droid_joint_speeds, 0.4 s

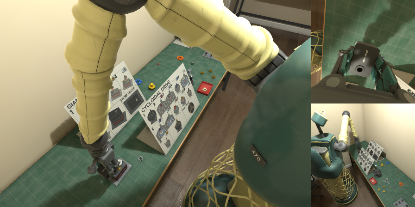R joints 129 -6 -5 117 32 -14 111, 638 -227 131, 1 0 -100, 64 -77 0, 54. Torso joints 734. Base. Camera 536 140 880, -19 -64 -74, -96 30 -1

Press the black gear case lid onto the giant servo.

[-0.05, 0.15, 0.00, 0.11, -0.02, 0.18, -0.10, 0.62, 0.000, 0.000, 0.000, 0.000]
